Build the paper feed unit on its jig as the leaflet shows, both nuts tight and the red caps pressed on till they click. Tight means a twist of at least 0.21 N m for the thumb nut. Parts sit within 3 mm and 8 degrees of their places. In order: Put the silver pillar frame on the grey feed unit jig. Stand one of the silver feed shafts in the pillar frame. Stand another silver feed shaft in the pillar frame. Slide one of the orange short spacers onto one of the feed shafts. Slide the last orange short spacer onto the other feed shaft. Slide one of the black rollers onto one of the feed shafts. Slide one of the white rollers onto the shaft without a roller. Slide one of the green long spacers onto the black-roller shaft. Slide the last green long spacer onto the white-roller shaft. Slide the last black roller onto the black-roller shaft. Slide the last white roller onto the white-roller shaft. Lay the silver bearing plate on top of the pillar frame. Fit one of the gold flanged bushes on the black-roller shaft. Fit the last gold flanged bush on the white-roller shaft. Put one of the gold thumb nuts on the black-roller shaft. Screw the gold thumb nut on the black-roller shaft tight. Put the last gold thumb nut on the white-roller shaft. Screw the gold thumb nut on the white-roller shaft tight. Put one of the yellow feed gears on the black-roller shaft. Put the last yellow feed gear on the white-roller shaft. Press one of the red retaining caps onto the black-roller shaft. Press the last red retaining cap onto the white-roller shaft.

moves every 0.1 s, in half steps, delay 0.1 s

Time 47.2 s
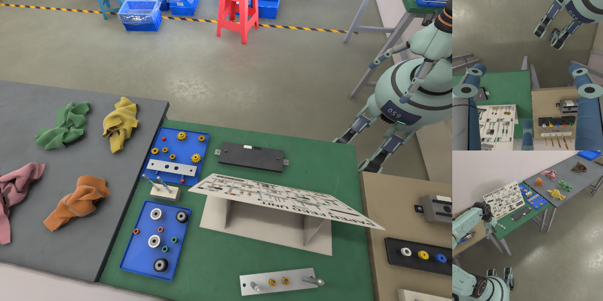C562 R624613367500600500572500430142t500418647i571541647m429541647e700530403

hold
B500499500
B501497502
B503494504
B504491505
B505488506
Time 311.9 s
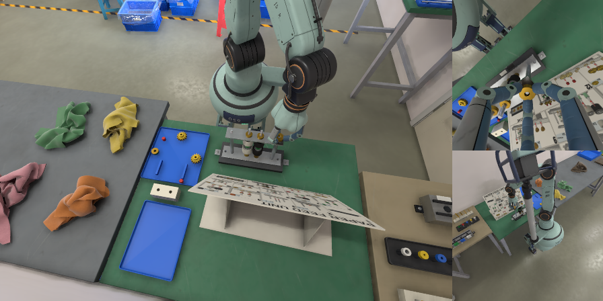C562 R539640335496600501510501401021t500481645i515508645m484510645e508531399

R499498502494620501500i483492490
R499498502494616501500m518486488
R499498502494616501500t500516492i482492490m519486487
R499498502494618501500i481491489m520485486
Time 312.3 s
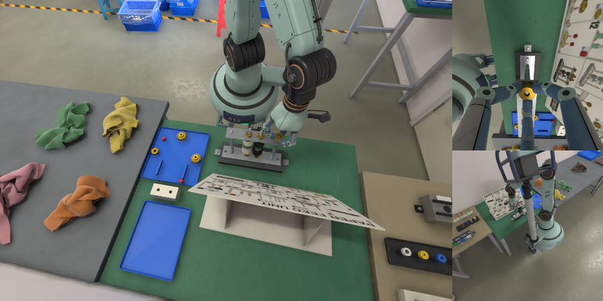C562 R539640335496600500430497429021t500481645i515509645m483510645e508531400

R500498500497600500500t500510495i488494494m512490492
R500498500497552500500t500502499i498499499m502498499
R500496500500498500500t500498500i502501500m499501500
R500492503503438500500t500498500m499501500
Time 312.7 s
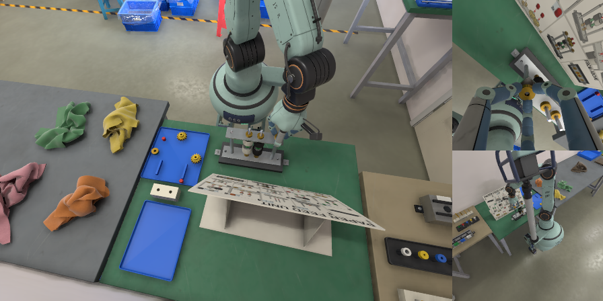C562 R539640334496600500401496489022t500481645i515509645m483510646e508531400

R500490500504398501500
R500492500504386501500
R500496500506384499500
R500498500506382499500t500499500i502501500m499500500
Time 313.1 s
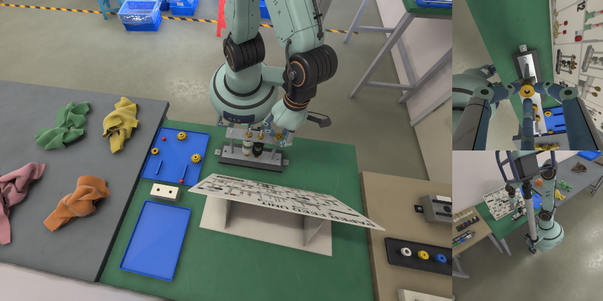C562 R539639335496600500427497432026t500479645i517510645m482511646e508531400

R500500500506384499500t500498501i503501501m498501501
R500500500506382499500t500498501i503502502
R498500499506384499500t500498501m498501501
R498500499506382499500i502501501
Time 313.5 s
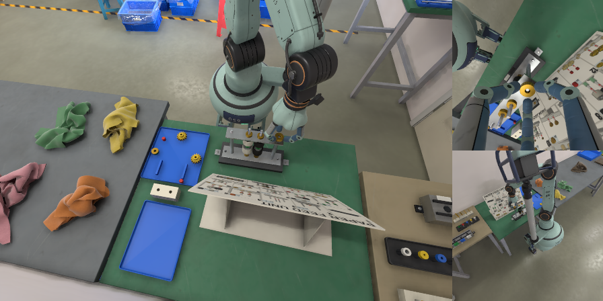C562 R539638335496600501507501400029t500477646i519511646m480511646e508531401

R500500500506384499500
R502500501503384500500
R503500500503382500500
R500500500506382499500
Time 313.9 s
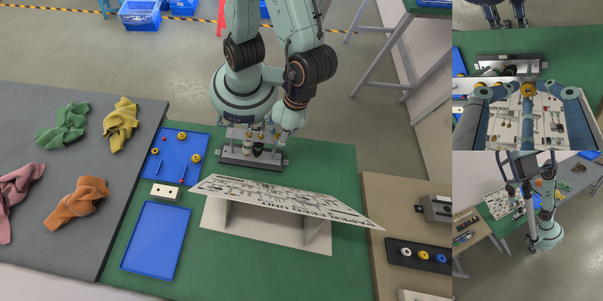C562 R539638335496600500581504442032t500476647i521512647m479512647e507531401

R500500500506384499500
R500500500506382499500
R499500502504382501500
R499504502504382501500
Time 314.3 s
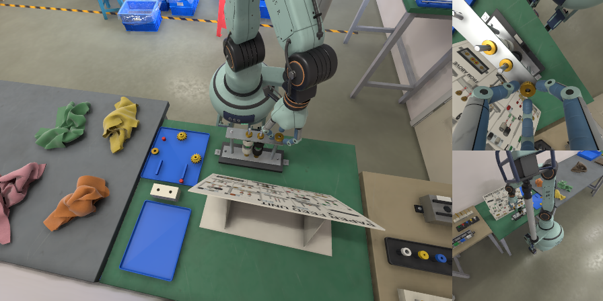C562 R539638335496600501596503527032t500476647i521512647m479512647e508531400

R499506502506382499500
R500508500506382499500
R500506500503400500500t500501499i498499499m502499499
R500504500501448498500t500510496i488493494m512493494
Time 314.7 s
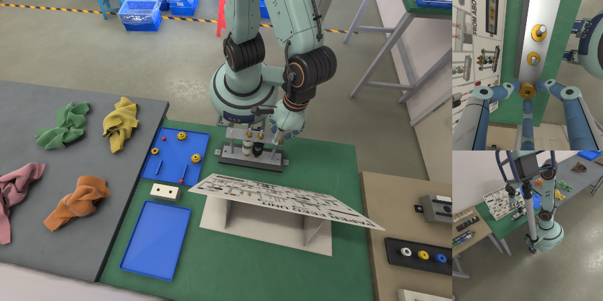C562 R538639335496600501540501592032t500476647i521512647m479512647e508531400

R500502500500484500500t500502499i497499499m503499499
Rt500510496i487492494m514492494
Rt500519491i477487486m525486485
Rt500525486i471483478m531482477
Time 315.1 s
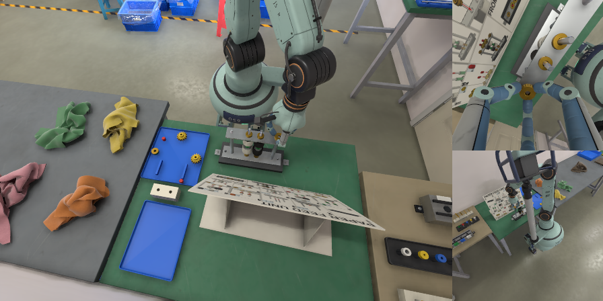C562 R539640335495600500517500599024t500480645i517510645m483510645e508531400

Ri472484479
R498500499500518500500t500523487i473484480m529482478
R500500500497564500500t500522487
R500500500496602499500
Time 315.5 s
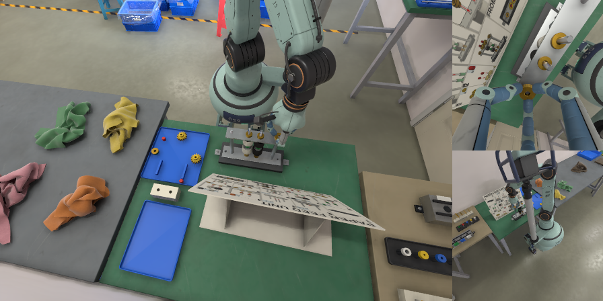C562 R538640335496600501522500597020t500482644i515508644m485511645e508531400

R501500498496616499500i472486480m528481478
R501502498496618502500
R498502499496618502500
R498500499494618501500m527480478
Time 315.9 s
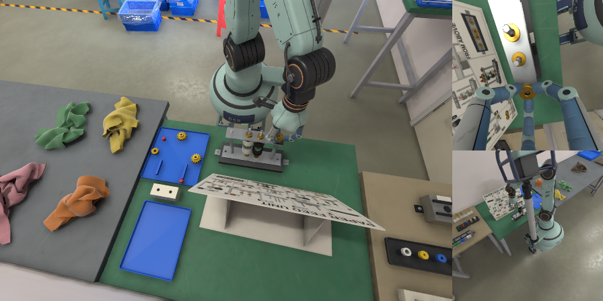C562 R539640335496600501586503550020t500482644i516508644m485511644e508531399

R500500500494616501500
R500502500494618501500
R498500499496618499500
R498500499496618499500
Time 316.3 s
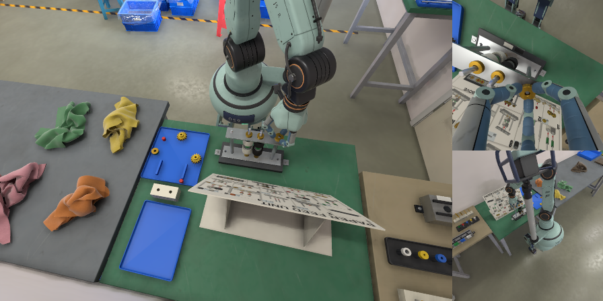C562 R539640335496600500594504465020t500481644i516508644m485510644e508531400

R497500500496618502500t500523487i471487481m526479478
R497500500496618502500
R500500500494616501500
R500500500494618501500
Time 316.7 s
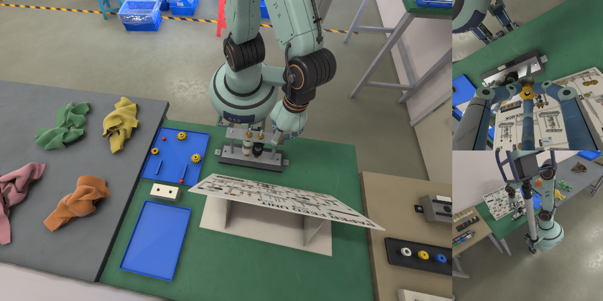C562 R539640335496600501532502405020t500482645i515508644m485510645e508531399

R500500500494618501500
R500500500494620501500
R499500502494616501500
R499500502494616501500i473486482m529479477
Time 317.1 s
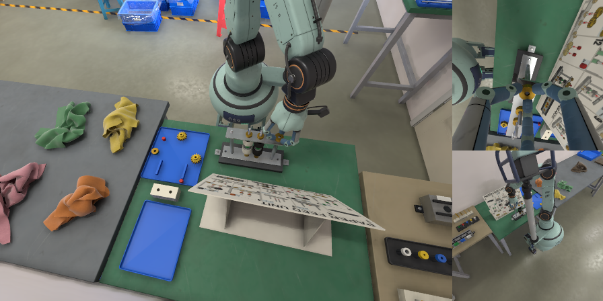C562 R539640334496600501446498416020t500482644i514509644m483509645e508531399

R499500502496618502500
R499500502497600500500t500514493i483491490m519486488
R498498499497552500500t500502499i497498499m504497499
R498496499499498502500t500498500i501501500m499501500
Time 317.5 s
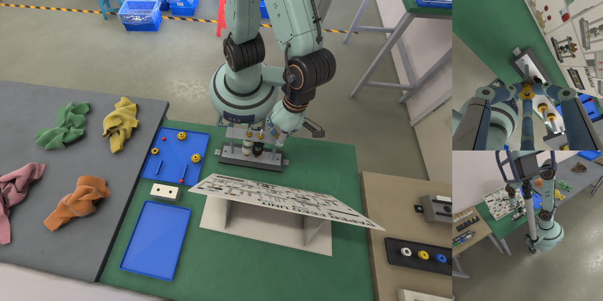C562 R539640335496600501402496482020t500482644i514509644m483509645e508531399

R500494500502438501500t500499500
R499492502506398499500
R499492502506384499500
R500496500506382499500i499498499
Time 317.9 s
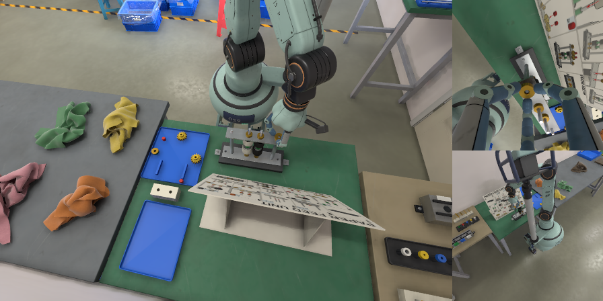C562 R538639335496600501414497450025t500479645i516511644m482510645e508531400

R500498500506382499500
R500500500506384499500t500501500i500499500
R500500500504382498500
R502500501504380498500
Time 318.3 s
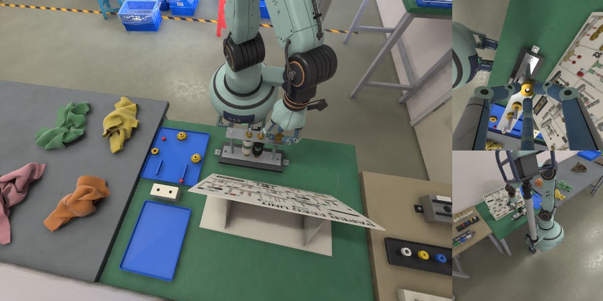C562 R538639335496600501484500401023t500480645i515510644m482510645e508531400

R500500500504384501500
R500500500504384501500
R500500500506382499500
R500500500506382499500
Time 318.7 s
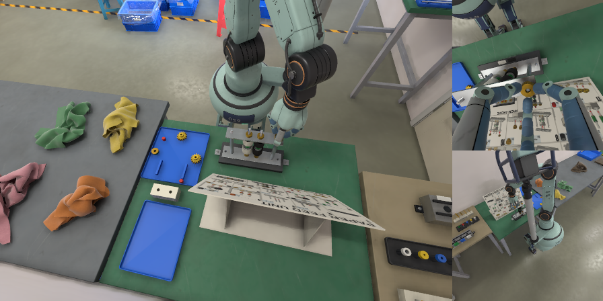C562 R538639335496600500567503426023t500480645i516510644m482510645e508531401

R500500500504382501500
R500500500504382501500
R500500500506384499500
R500502500506384499500i501500500m499500500
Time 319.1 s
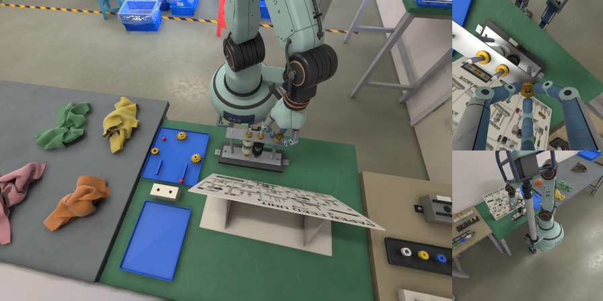C562 R538638335496600501600504506023t500480645i516510644m482510645e508531401

R500504500506382499500t500498501i503502502m498501501
R500506500506382499500t500497501
R500508500504384498500
R499508502503400500500t500501500i500499500m502499499
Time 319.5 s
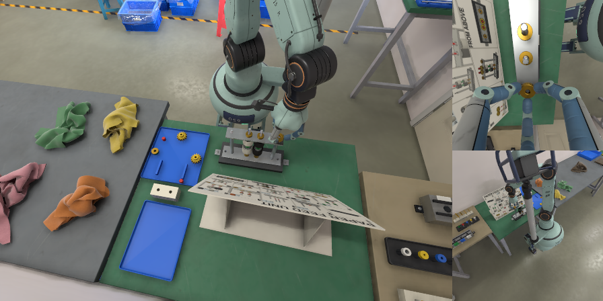C562 R539639335496600501559501581027t500479646i518511645m481511646e508531400

R499506502502448501500t500512495i485491492m516491492
R500504500500484500500t500522489i474484483m527484482
Rt500525486i471483478m531482477
Rt500520489i476486484m525485483
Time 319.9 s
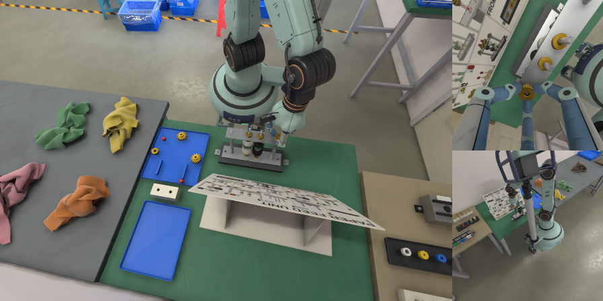C562 R538641335496600501517500599021t500481645i515509644m483510645e508531400

Rt500516492i482489489m521487487
hold
R500500500500518500500
R500498500497564500500
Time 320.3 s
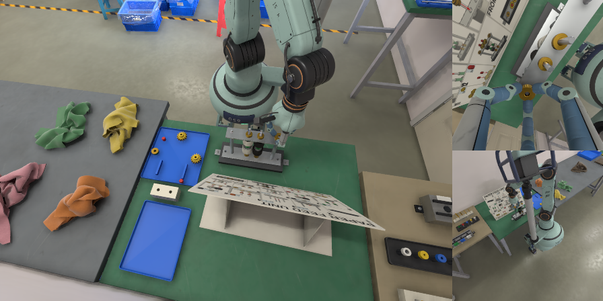C562 R538641335496600501519500598021t500481645i515509644m484510645e508531400

R500498500496602502500
R500500500494614501500t500519490i477489485m523484484
R500500500496618499500t500521488i474487482m526482481
R498498499496618499500t500524486i472485479m528480478
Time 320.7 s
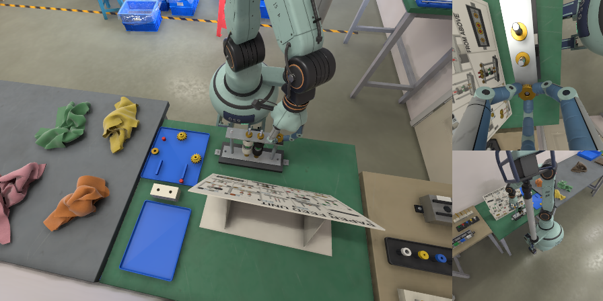C562 R538641335496600500580503560020t500481645i515508644m484511645e508531400

R498498499496618502500i472485480
R500498500496616502500
R500500500494618501500
R498500499494618501500
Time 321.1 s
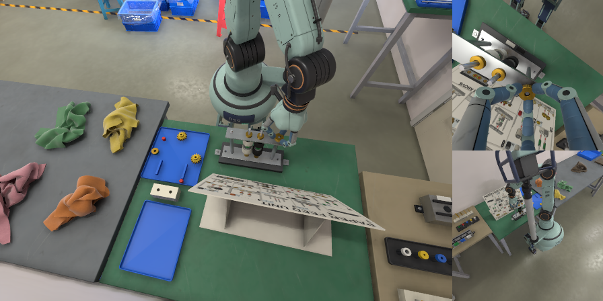C562 R539641335496600501597504476020t500482645i515508644m484510645e508531399

R498500499494616501500
R498500499494616501500
R498500499494618501500
R497500500496616499500t500523487i472486481m527479478
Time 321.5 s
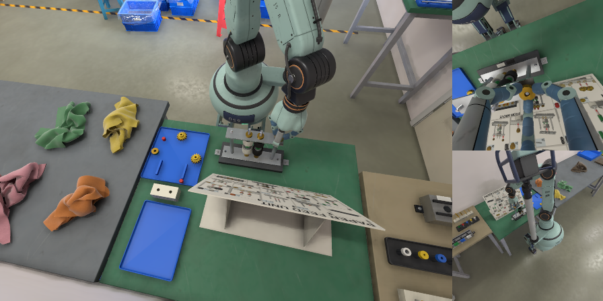C562 R539641335496600500543502410020t500482645i515508644m484510645e508531399

R497500500494618501500
R497500500496618502500
R497498500496618502500
R497498500494616501500
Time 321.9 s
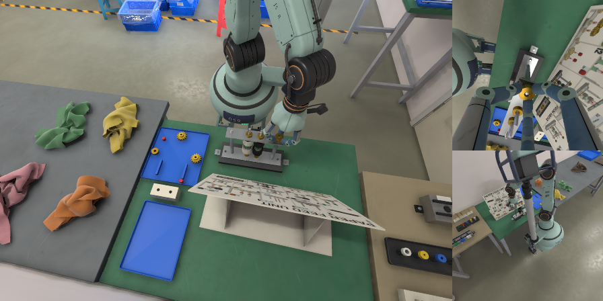C562 R539641334496600501457499410020t500482645i514508644m484510645e508531399

R499498502494618501500
R499498502494618501500
R499498502496600502500t500515493i483491491m518486489
R500496500499554502500t500503499i497498499m504498499
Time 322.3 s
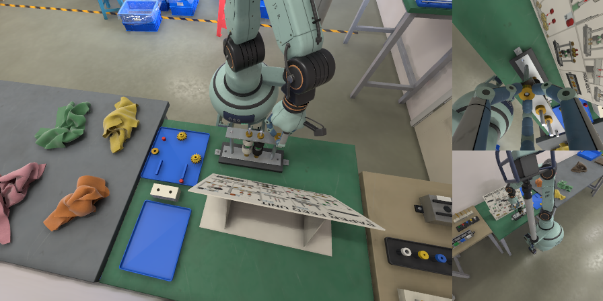C562 R539641334496600500403496476020t500482645i514509644m483510645e508531399

R500496500500496500500t500498500i501500500m499501500
R500494500503438500500
R500490500504398501500
R500492500504384501500
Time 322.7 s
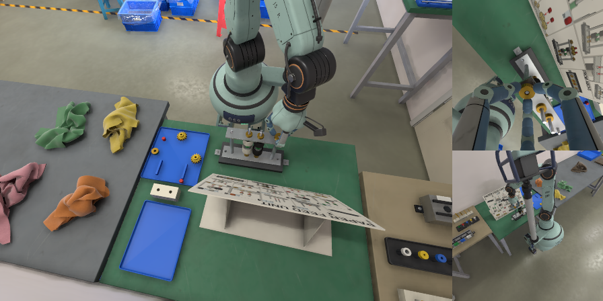C562 R539640335496600501409497459025t500479645i516511645m482511646e508531400

R500496500506384499500
R500500500506382499500
R500500500506380499500
R499500502506384499500t500501500
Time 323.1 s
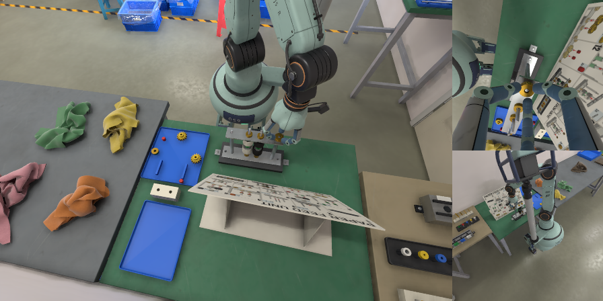C562 R539639334496600500475499403024t500479645i515509644m482511645e508531400

R500500500506384499500
R500500500506384499500
R499500502506384499500
R499500502506382499500
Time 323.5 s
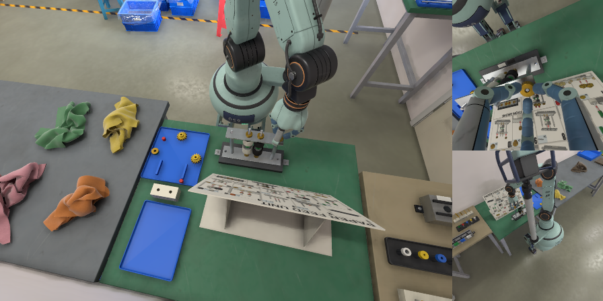C562 R539639335496600501558503419023t500480645i515510644m482511645e508531400

R499500502504382501500
R498502499504382501500i501499500
R498500499506382499500
R498500499506382499500i501498499
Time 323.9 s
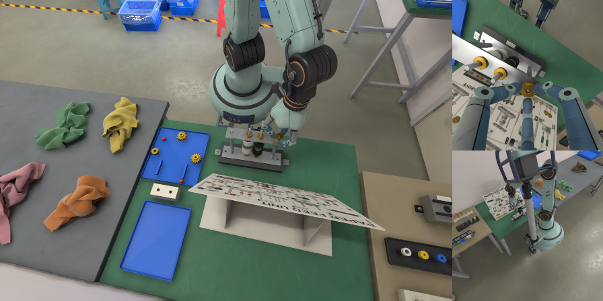C562 R538639335496600501600504494023t500480645i515511644m482511645e508531400

R500502500504382498500i500498499
R502504501504382498500
R500504500504382501500
R500508500504384501500
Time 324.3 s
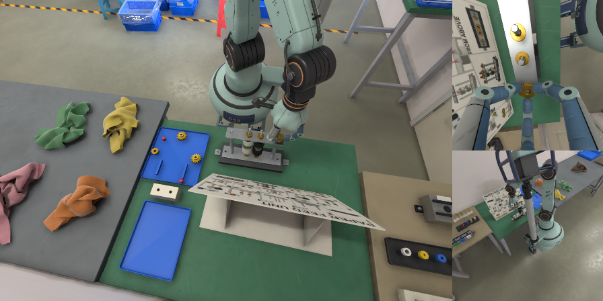C562 R538639335496600501568502573023t500480645i516509643m482511645e508531400

R501508498503400500500t500498501i502502502
R500506500503446500500t500502500i498499501m505497499
Rt500503499i496498499m506497498
Rt500505499i494497498m507496498
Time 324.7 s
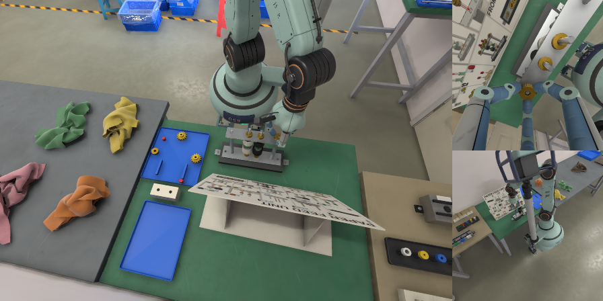C562 R538640335496600501517500599024t500480645i517510645m482510645e508531399

Rt500506498i493496497m508495497
Rt500506498i492495497m509495496
Rt500507497i491495496m510494495
R500500500498518499500t500508497m511493495
R498500499497564500500i489494495m512493494
R498500499496602502500t500509496i488494494m513492493
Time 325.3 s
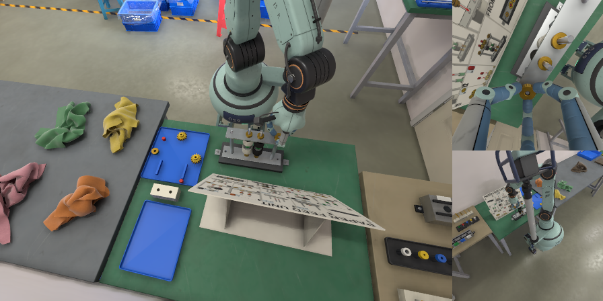C562 R538640335496600501522500598022t500481645i516509645m483510645e508531400

R498500499494616501500t500510495i487493493m514491492
R500500497494618501500i486493493m515490492
R500502500494618501500t500511495i485492492m515489491
R500502500494618501500t500512494i484492491m516488490
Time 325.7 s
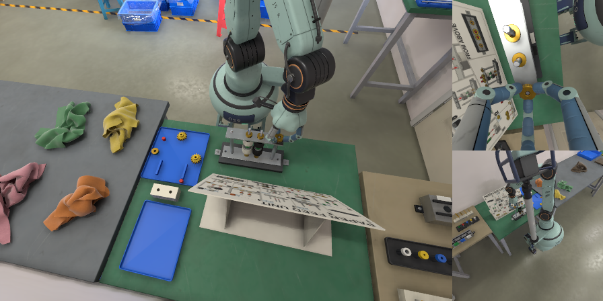C562 R538640335496600501586503550022t500481645i516509645m483511645e508531399

R500500500496618499500i483492491m517488490
R500500500496618499500t500513493i482491490m518487489
R498500499496616502500t500514493i481491490
R498500499496618502500t500515493i480490489m520486488
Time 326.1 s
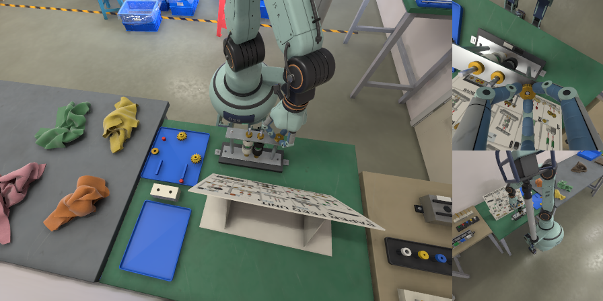C562 R539641335496600500594504465021t500481645i516509645m484510645e508531400

R498500499494618501500t500516492i479490488m520485487
R498500499494618501500i479490487m521485486
R498502499494620501500t500518491i477489486m522484485
R497500500496602499500t500511495i486493493m514490492
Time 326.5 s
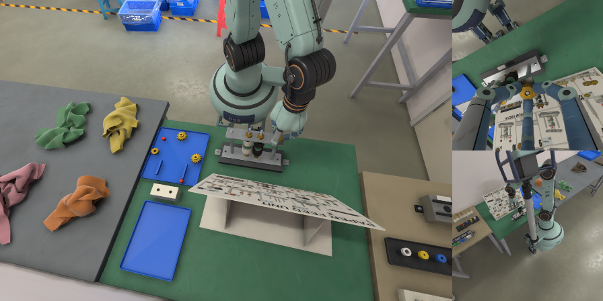C562 R539641335496600501533502405021t500481645i516508644m484510645e508531399

R497500500497556500500t500502499i498499499m503498499
R499498502500498500500t500498500i502501500m499501500
R499494502503442500500i501501500m498501500
R499492502504408501500
